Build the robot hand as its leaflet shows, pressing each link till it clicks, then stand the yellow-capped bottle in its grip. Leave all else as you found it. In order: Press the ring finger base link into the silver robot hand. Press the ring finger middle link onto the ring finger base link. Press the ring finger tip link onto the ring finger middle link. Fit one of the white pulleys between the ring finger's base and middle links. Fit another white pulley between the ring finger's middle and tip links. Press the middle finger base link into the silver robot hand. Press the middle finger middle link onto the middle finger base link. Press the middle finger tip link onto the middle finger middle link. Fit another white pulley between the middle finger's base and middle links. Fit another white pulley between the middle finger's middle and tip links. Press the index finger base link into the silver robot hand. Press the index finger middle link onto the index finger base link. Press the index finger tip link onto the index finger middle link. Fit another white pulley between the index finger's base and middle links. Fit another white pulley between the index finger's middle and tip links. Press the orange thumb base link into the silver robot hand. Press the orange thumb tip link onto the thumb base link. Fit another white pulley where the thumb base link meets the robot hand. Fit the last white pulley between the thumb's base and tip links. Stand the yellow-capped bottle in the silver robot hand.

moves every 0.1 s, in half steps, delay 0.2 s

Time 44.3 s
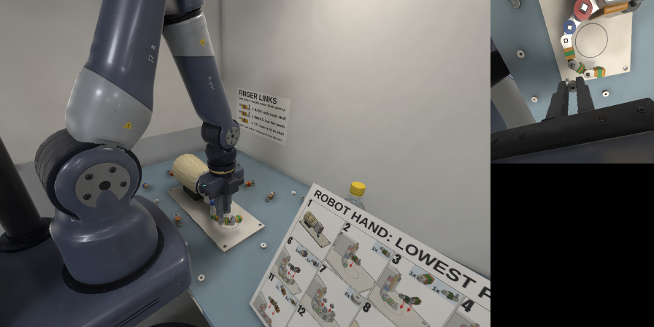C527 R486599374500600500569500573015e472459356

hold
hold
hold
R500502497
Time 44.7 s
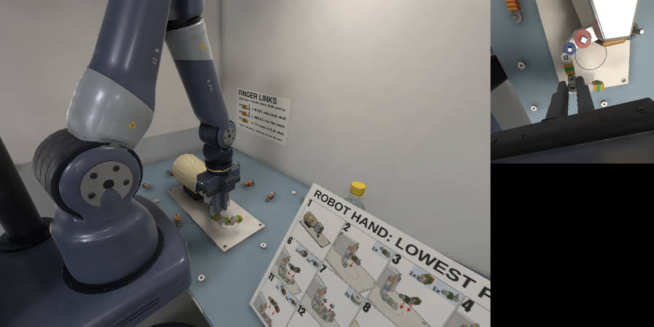C527 R485600376500600500569500573015e472460359

R502506496
R502510496
R500512497
R499512498
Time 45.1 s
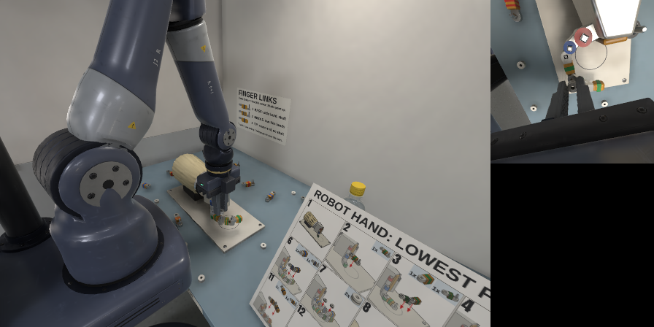C527 R485602376500600500569500573015e473461360

R499510498
R500510497
R500510497
R500510497
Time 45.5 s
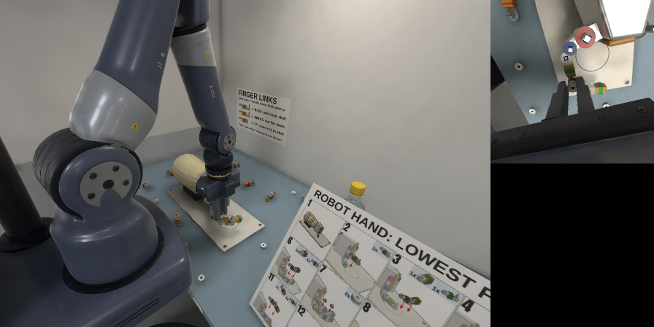C527 R485605376500600500569500573015e475462362

R502510499
hold
hold
hold
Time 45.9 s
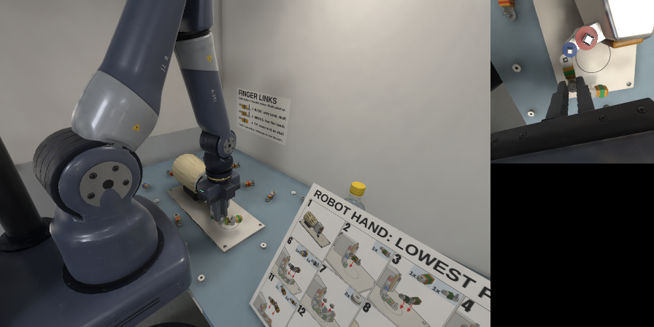C527 R485606376500600500569500573015e476464363

R502500499500500500514
R502500499500500500512
hold
hold
R499496498
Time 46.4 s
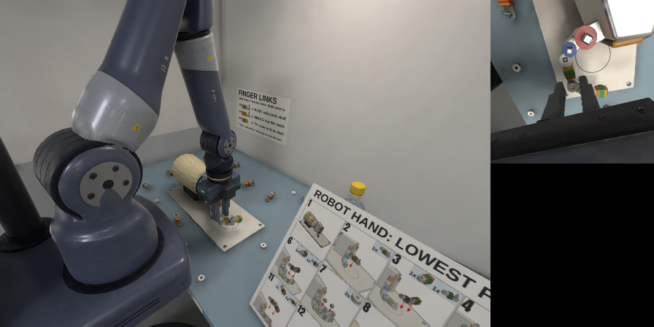C527 R485606376500600500569500573027e476464363

R502478499500504500500
R507460496500516500500
R531464487500546500500
R552478481500576500500
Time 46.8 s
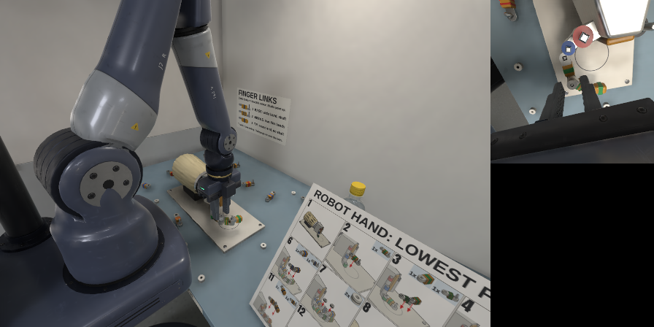C527 R486602375500600500573500569027e473461359

R558490479500590500500
R554498480500592500500
R550504481500590500500
R548506482500592500500
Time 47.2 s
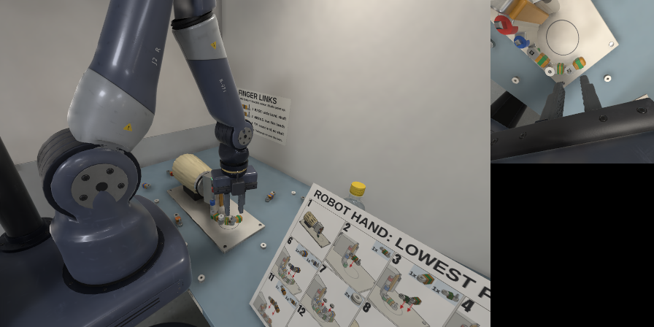C527 R499599371500600500600500503027e478460353

R544508483500592500500
R544512483500592500500
R544516483500590500500
R547522483500590500500
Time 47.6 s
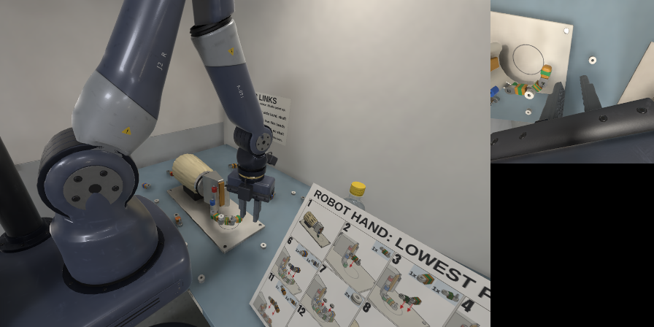C527 R508601368500600500584500445027e484462351

R539530484500582500500
R529536488500570500500
R518536493499550498500
R507528496499532498500
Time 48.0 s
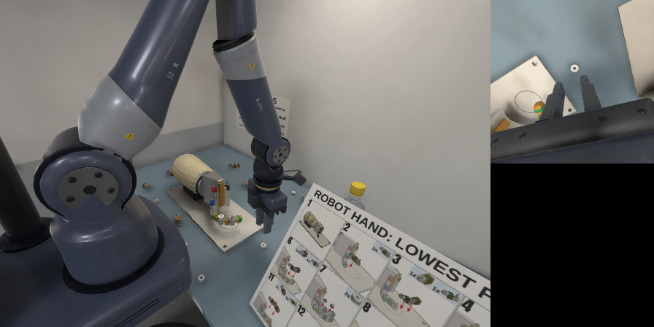C527 R517608365499600500531500405027e494468351

R502516499500516500500
hold
R500498500502500499500
hold
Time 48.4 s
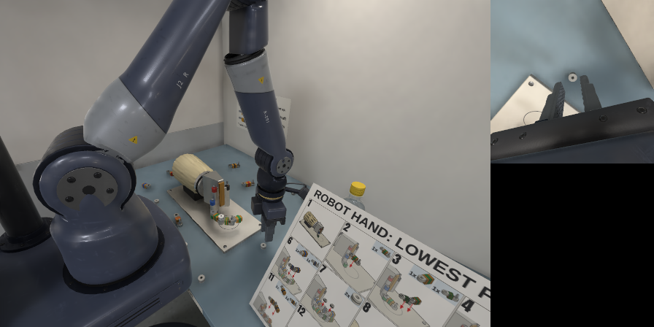C527 R517612365499600500521500402027e497471353

R499500498
R499502498
R496514498
R494526500
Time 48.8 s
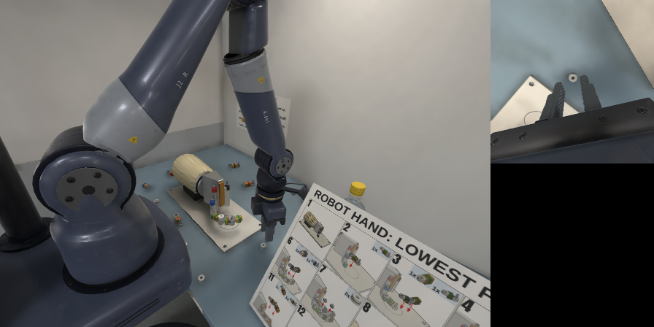C527 R517612365500600500521500402027e497471353

R496534501
R497536500
R499530498
R500520500
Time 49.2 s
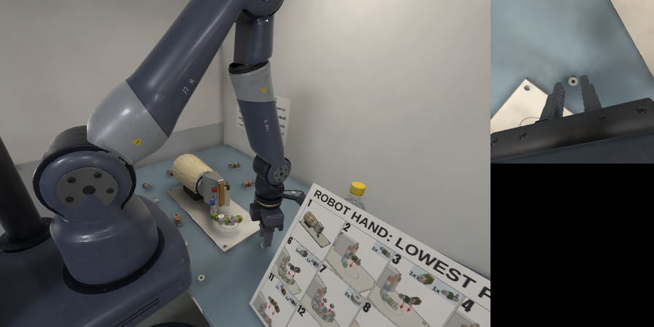C527 R516619365500600500521500402027e502477356

R500510500
R499506498500500500473
hold
hold
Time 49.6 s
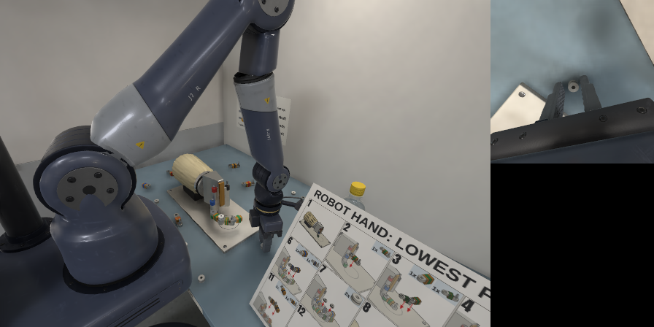C527 R516622365500600500521500402021e504480357

hold
R500496500
R500486500
R499476498
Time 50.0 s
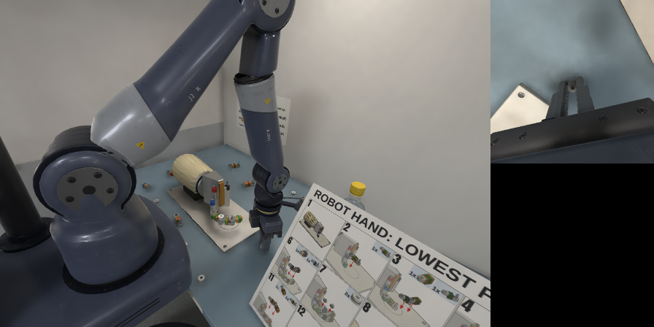C527 R517622365500600500521500402014e504479357

R497462497
R499454498
R499468498
hold
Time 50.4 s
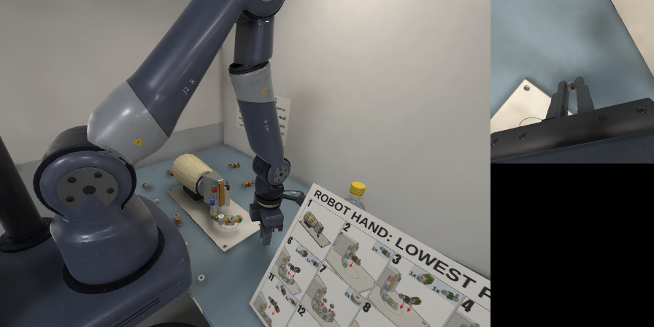C527 R517614365500600500521500402014e499473354

hold
hold
R494472502
R481446509
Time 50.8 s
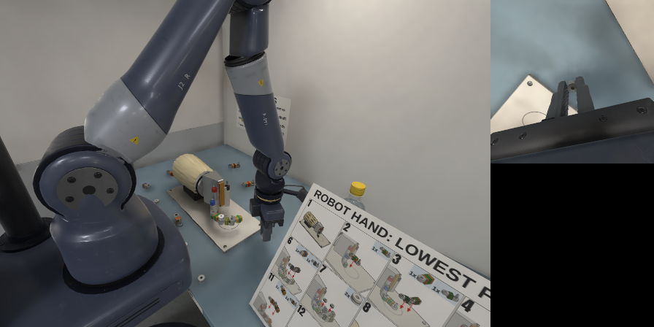C527 R516613365500600500521500402014e498472354

R450436519
R424440532
R415458537
R420482533
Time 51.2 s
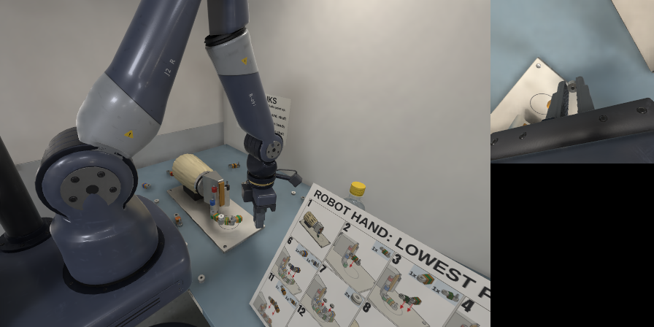C527 R507600369500600500521500402014e483462352

R443504523
R469516513
R488514505
hold
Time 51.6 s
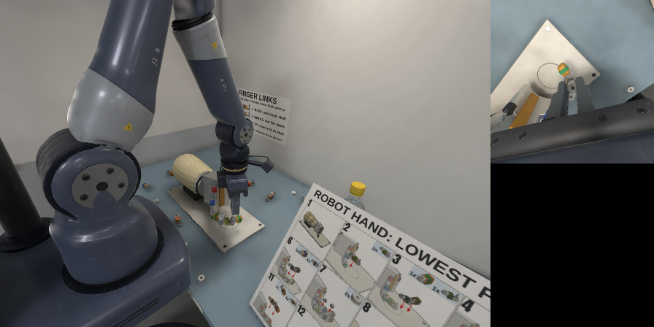C527 R494600375500600500521500402014e476460356

hold
hold
R500502500
R500506500
R500510500
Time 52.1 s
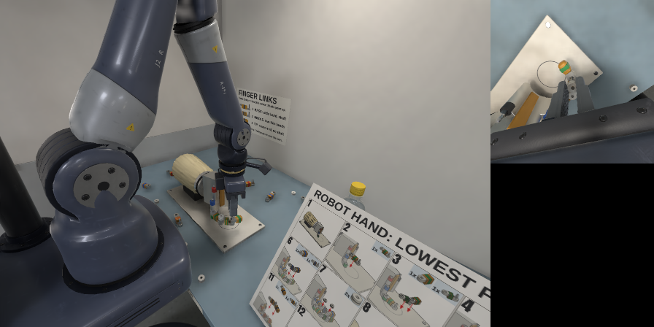C527 R494600375500600500521500402014e477461357

R500510500
R500510500
R502510499
R502512499
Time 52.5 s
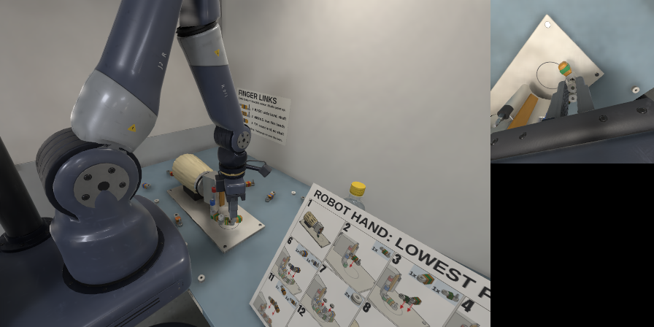C527 R494603375500600500521500402014e478462359

R500510500
R499510498
R499510498
R499508498
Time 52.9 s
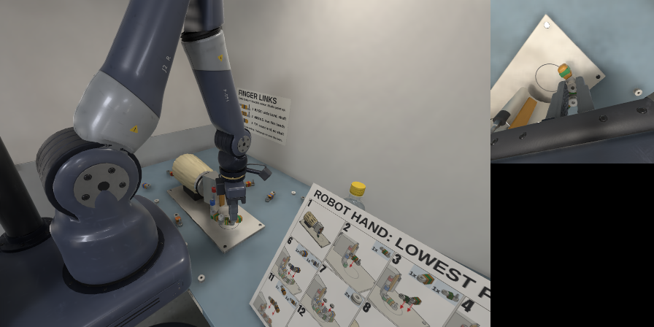C527 R494605375500600500521500402014e480464361

hold
hold
R499500498
R500498500500500500515
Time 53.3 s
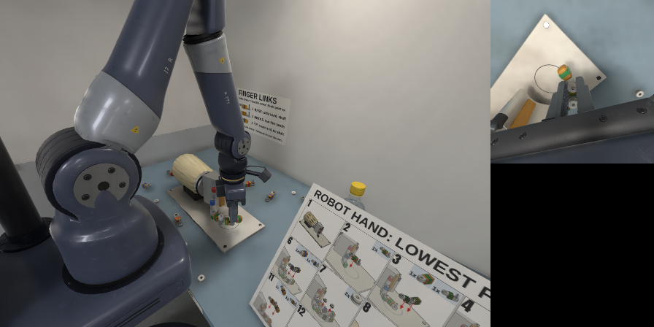C527 R494606375500600500521500402014e481465361

R500498500500500500512
hold
hold
R502496499
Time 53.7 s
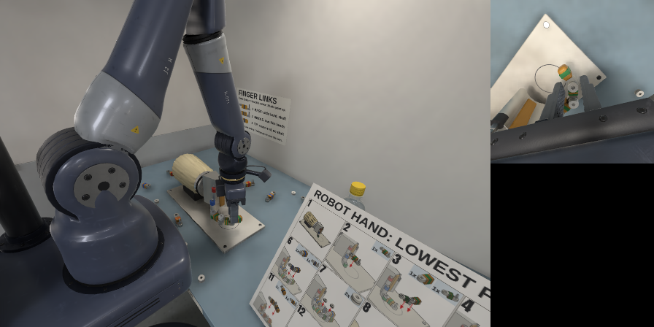C527 R494606375500600500521500402026e481465361

R502480499500502500500
R505464506500510500500
R525468534500538500500
R545482564500568500500
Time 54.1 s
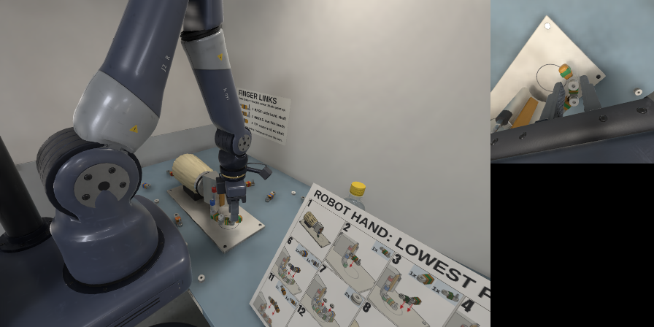C527 R494602376500600500518500402026e478462358

R550496570500580500500
R545504561501582502500
R541506557501584502500
R539506554502584499500
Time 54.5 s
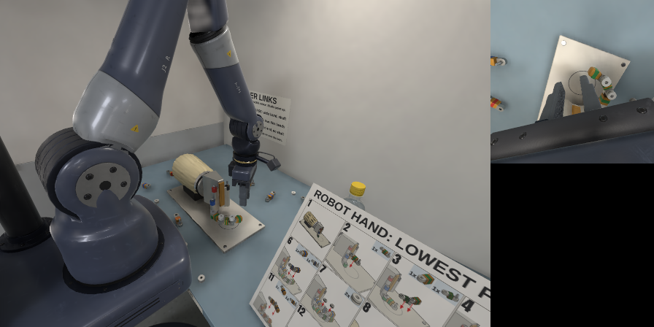C527 R505600392499600500455499411026e480465363

R536508551502582499500
R538510549500582500500
R538510549500584500500
R537512552502584499500
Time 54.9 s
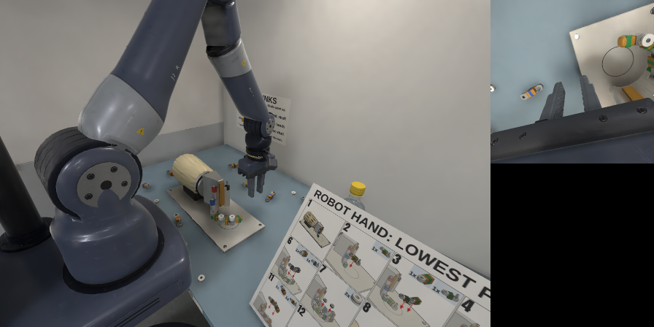C527 R514603403500600499411499454026e484471369

R540514555502584499500
R540514555502580499500
R540518555502574499500
R539522551502564499500
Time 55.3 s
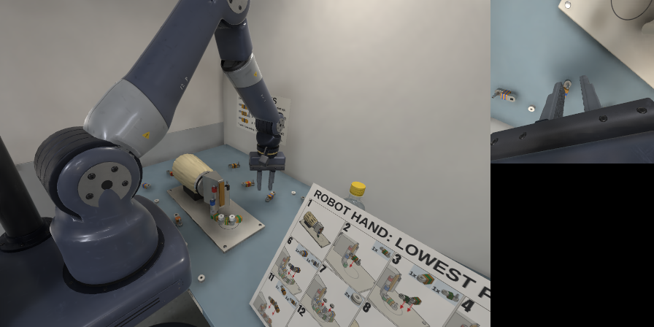C527 R521605414500600499400500508026e489479375

R529524536503546500500
R516522521501528502500
R508514509500514500500
hold
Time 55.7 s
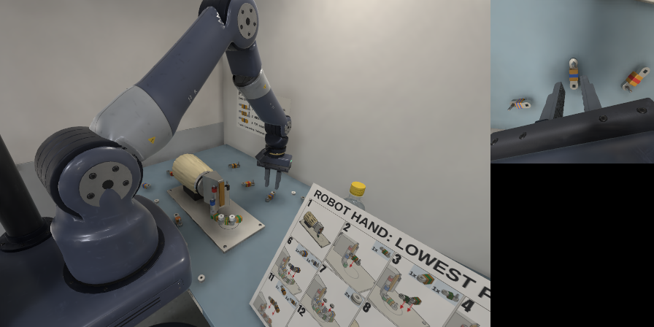C527 R527611423499600500410499543026e493487381

hold
hold
hold
R499498498
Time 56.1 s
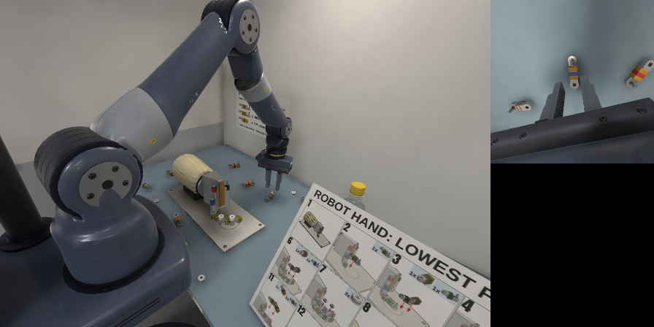C527 R528612424500600500411500545026e493488381

hold
R497496497
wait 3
R499514498
R497532497
R499538498
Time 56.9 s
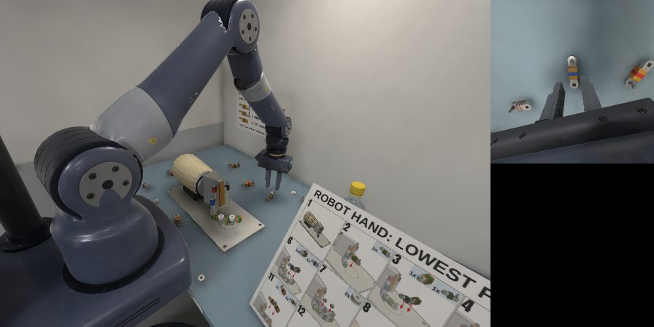C527 R527612424500600500411500545026e493488381

R499536498502498499500
R499530498
R499522498500500500500
R500510500
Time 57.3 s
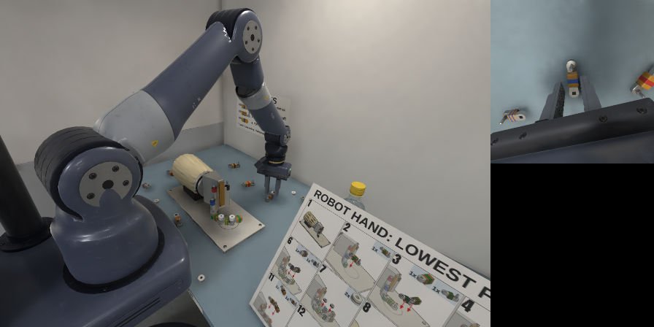C527 R527620424500600500410500544026e495494384

R500504497500500500473
hold
hold
R499500498
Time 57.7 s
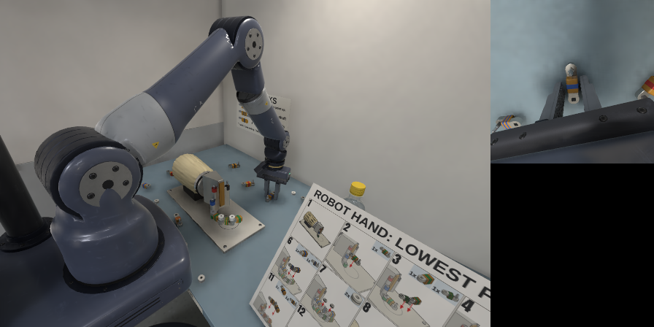C527 R527623424500600500410500544016e496495385

R499498498
R499488498
R499474498
R499458498
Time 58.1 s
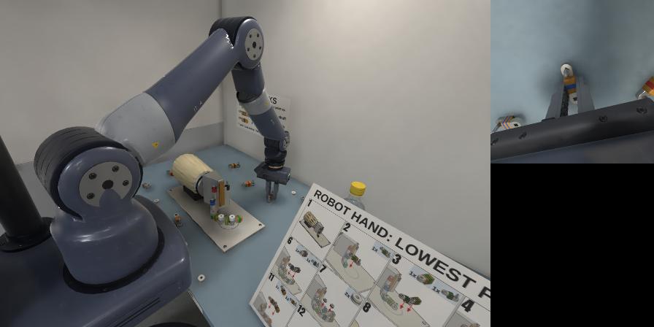C527 R527621424500600500410500544015e495495384

R500452497
R499468496
hold
R499498498
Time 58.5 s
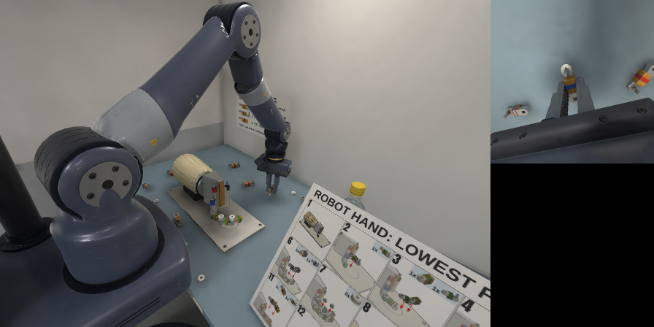C527 R527614424500600500410500544015e493489382

hold
R499496496
R494480478500494500500
R490464455500486500500
R484460421500476500500
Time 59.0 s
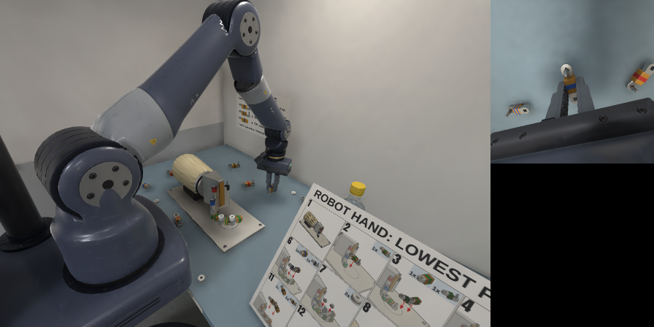C527 R526611421500600500409500541015e493487381

R475466395500466500500
R461472388500458500500
R446476396500454500500
R422476414500452500500
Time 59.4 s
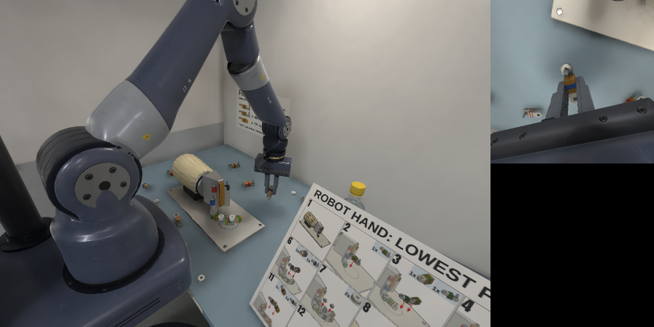C527 R521605402500600500402500519015e489474369

R401474435498450501500
R390474456497452500500
R387476471500458500500
R392480483500466500500
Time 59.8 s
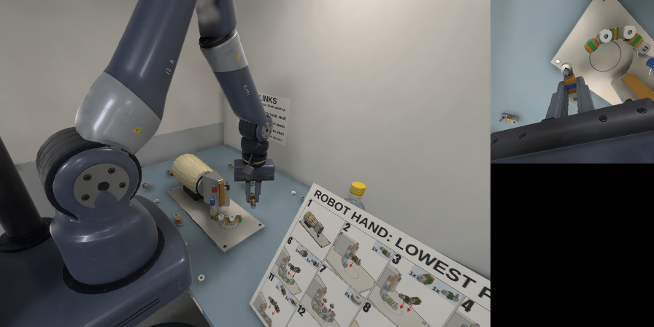C527 R502599386500600500402500482015e478463360

R406484489498472501500
R432488495500482503500
R456492498500490503500
R479496500
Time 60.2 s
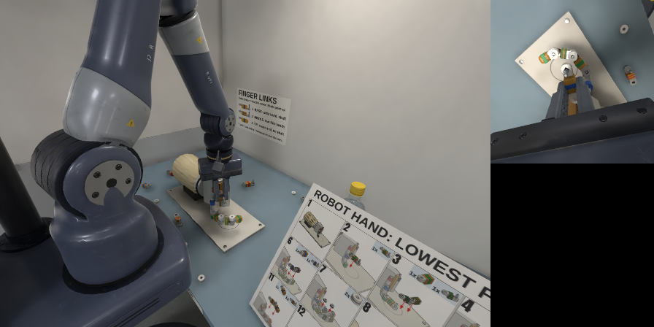C527 R481595383500600500408500461015e466457357

hold
hold
hold
hold
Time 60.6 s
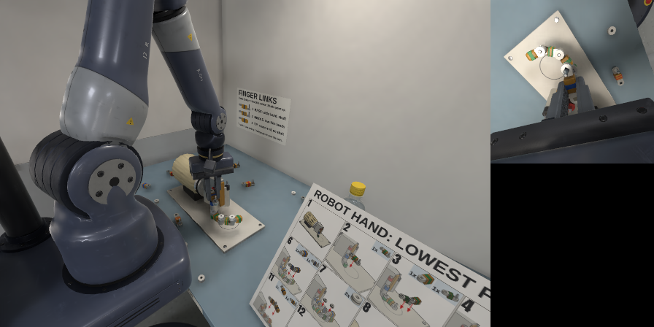C527 R479595383500600500408500460015e464457357

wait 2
R502500499
hold
R500500500
R500500500
hold
R502502499
R502506499
R502510499
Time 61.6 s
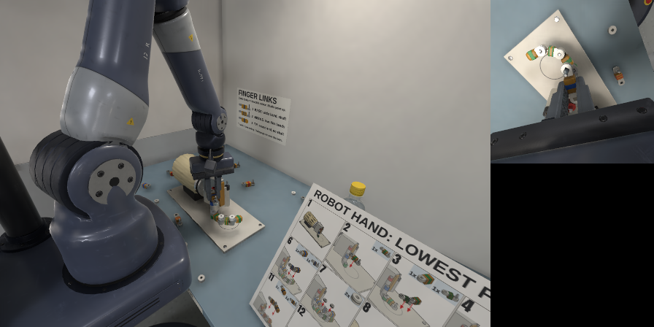C527 R479595384500600500408500460015e465457358

R500510497
R500510497500498500500
R502510499
R502510499
